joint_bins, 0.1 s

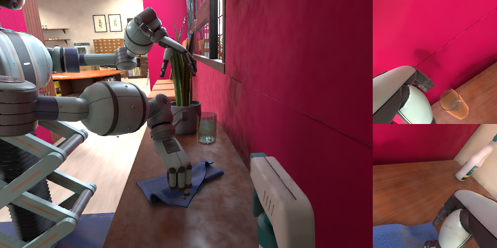R joints 79 42 -92 87 -131 94 -65, 613 -317 633, -1 3 -100, 39 -92 -3, 17, tips 15 25 124, 15 69 125, 7 43 74, -10 40 66. L joints 86 20 -61 91 50 -100 57, 624 57 886, 0 0 -100, -100 0 0, 96, tips 15 12 123, 21 -106 124, 4 -106 125, -13 -107 122. Torso joints 164. Camera 616 -838 974, 3 95 -31, 100 -5 -4

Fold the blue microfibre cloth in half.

127 127 127 127 127 127 129 44 128 128 128 128 128 128 128 128 128 128 128 128 128 128 128 128 128 128 128 255 128 128 128 128 128 128 128 128 128 128 128 128 128
